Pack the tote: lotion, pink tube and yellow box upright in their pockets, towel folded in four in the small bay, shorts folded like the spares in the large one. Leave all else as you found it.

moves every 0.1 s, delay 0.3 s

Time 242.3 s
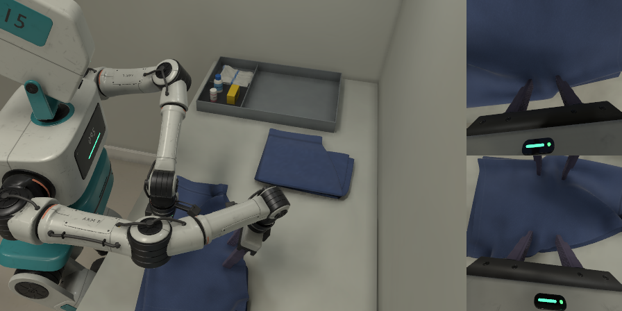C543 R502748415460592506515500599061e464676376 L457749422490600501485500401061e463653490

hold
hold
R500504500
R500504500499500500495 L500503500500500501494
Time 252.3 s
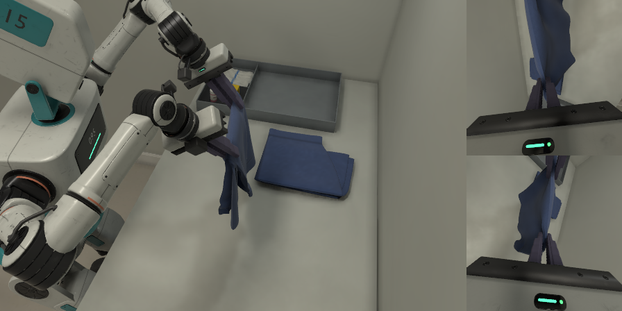C543 R505661427553577536584446492010e431636342 L509662473554584506416553507010e444622535

R500496506500507499500 L511496503500507498500
R500497504500505499500 L508497503500505499500
hold
R499500500500501500500
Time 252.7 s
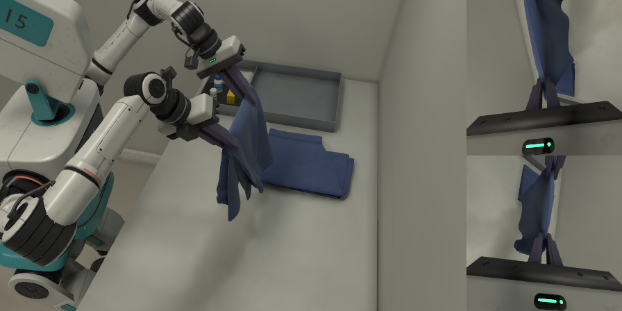C543 R505659431561575526579443478010e431630348 L517660475557582495420557521009e445626542

hold
R500500500
hold
hold
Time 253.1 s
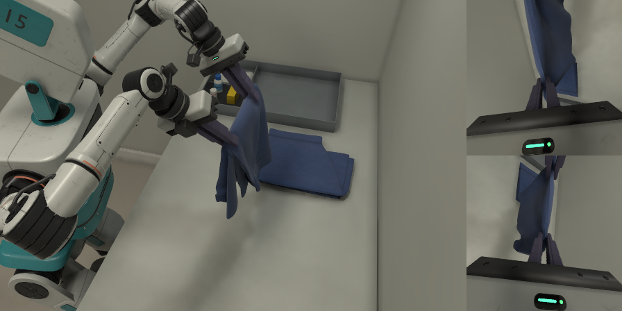C543 R505659431562575524578443475010e431628350 L519660476557582493421557524009e445628543

hold
hold
hold
hold
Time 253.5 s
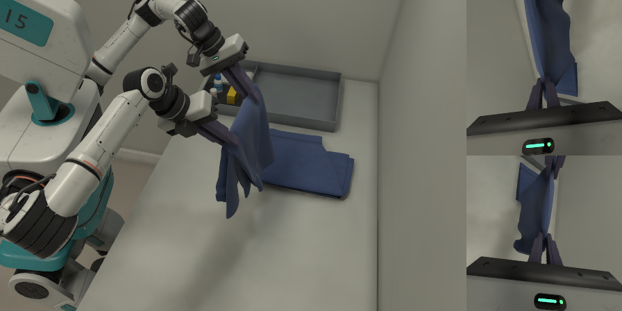C543 R505659432562575524578443476010e432628350 L519660476557582493421557524009e445628543

hold
hold
hold
hold
hold
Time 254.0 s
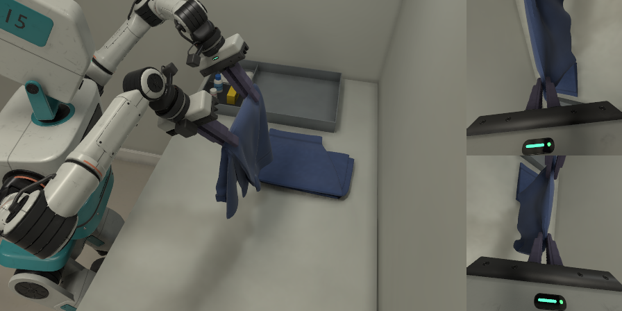C543 R505659432562575524578443476010e432628350 L519660476557582493421557524009e445627543

hold
hold
hold
hold
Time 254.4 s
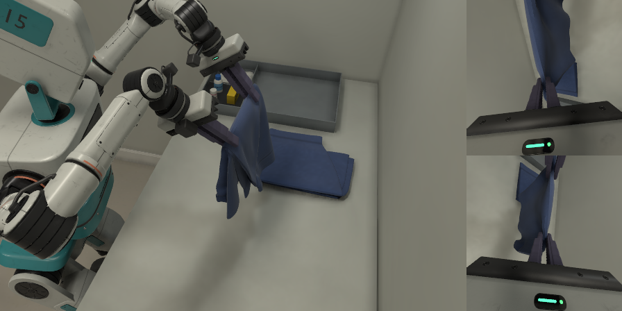C543 R505659432562575524578443476010e432628350 L519660476557582493421557524009e445627543

hold
hold
B496500504
B485500516
B470499531
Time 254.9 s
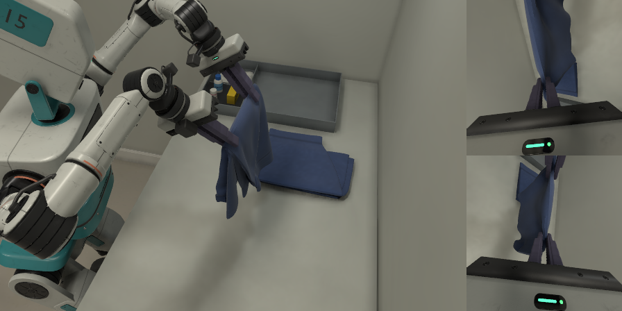C543 R505659432562575524578443476010e432628350 L519660476557582493421557524009e445627543

R496497502 L497497502 B457498544
B448498554
L498499501 B442497560
B441497561
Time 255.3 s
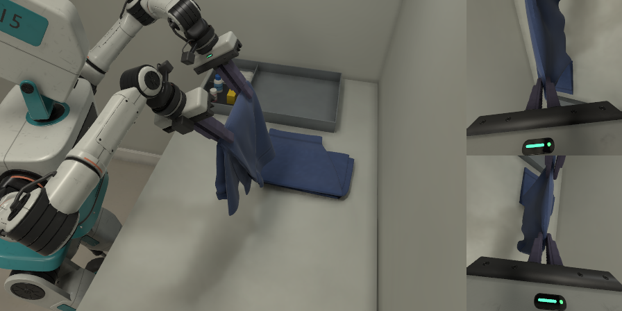C543 R500659438560575527580443479010e430628352 L512660482557582496420556520009e435627546

L499499500 B445497557
B453497550
B463498539
L502501499 B476499525
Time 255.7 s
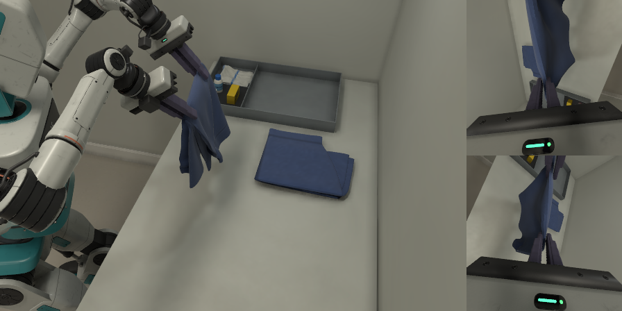C543 R476658459555575537582443494010e422628362 L479660505557582506418557506009e393628554

B491500511
R503501499 L503501499 B500500507
B503500513
B503500524
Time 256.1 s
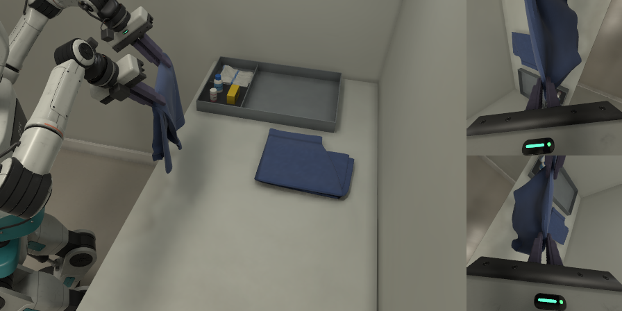C543 R457658470550575544582443503010e416628368 L455659516556582513418557496010e364628555

L498498501 B502500535
R499499501 L499499502 B502501545
B503501553
R499500501 L499500501 B505500560
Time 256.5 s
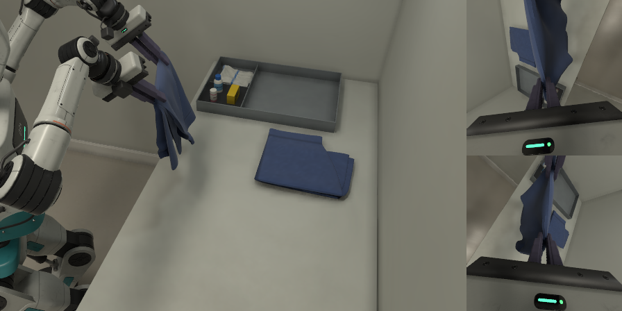C543 R457659475548575546582443507010e420628372 L453660521555582515418557492010e360628555

B505500566
R500500500 B505500572
B506501576
B506501578
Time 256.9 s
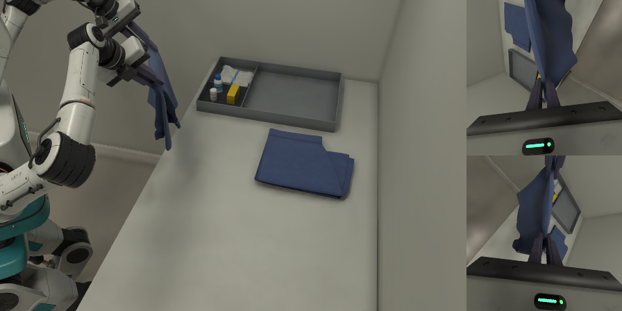C543 R452658495540575553580443520010e432628387 L441660540552582524420557479010e344628560

B506500579
L499499500 B506500578
B506500577
B506501574
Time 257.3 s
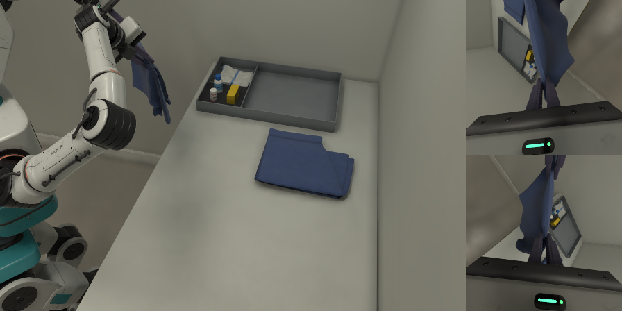C543 R440659523527575560573443537010e445628413 L419660564546582535427557462010e320628561

B505501569
B505500563
B504500557
L501500499 B504500550
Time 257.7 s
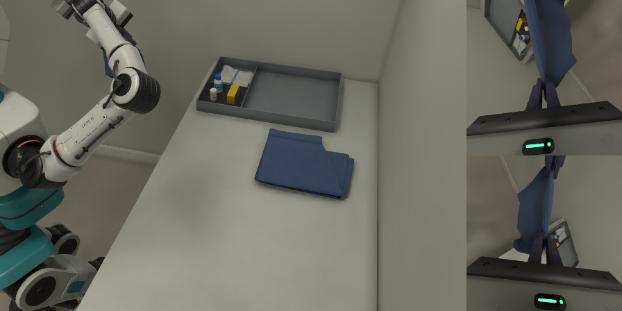C543 R422659548513575565562443553010e452628442 L392660583536582545438557446010e296628556

B503500541
B502500531
R501499499 L501499499 B502500520
R501499499 B501500510
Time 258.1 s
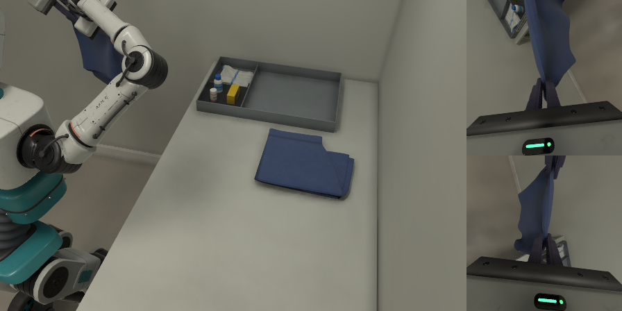C543 R404659563501575566552443564010e453628465 L368660592528582550449557436010e279628549

R502500499 L502500500 B504500503
B512500500
B524500499
B536500500
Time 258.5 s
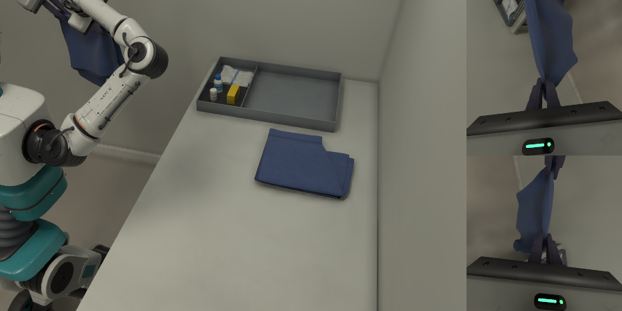C543 R397659568496575566548443567010e452628473 L359660595524582552453557432010e273628546

B547500500
B555500500
L500500501 B560500500
B563500501
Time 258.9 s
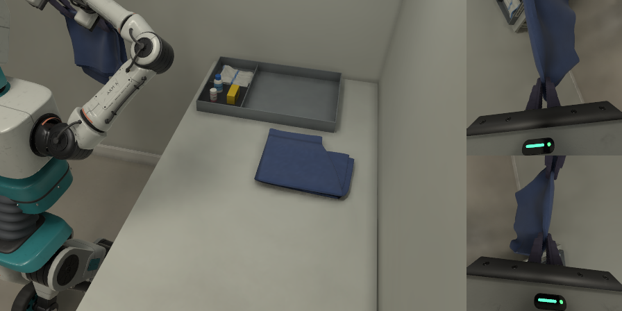C543 R401658576496574567548443567010e456628482 L363660603524582552453557433010e276628555

B564500500
R500499500 B563500500
B559500500
B553500500
